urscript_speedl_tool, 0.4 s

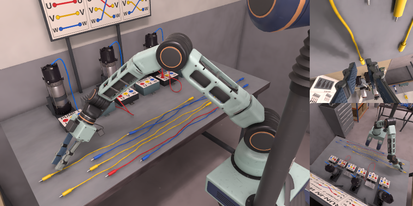R -384 667 608, -57 67 -47, 65 2 -76, 25. Base. Camera 715, -2 56 83, 100 4 0

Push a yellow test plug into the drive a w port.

speedl(in_tool([-0.027, -0.001, 0.101, -0.01, -0.02, 0.01]), a=5)
rq_move(209)
set_base([0.000, 0.000, 0.000])
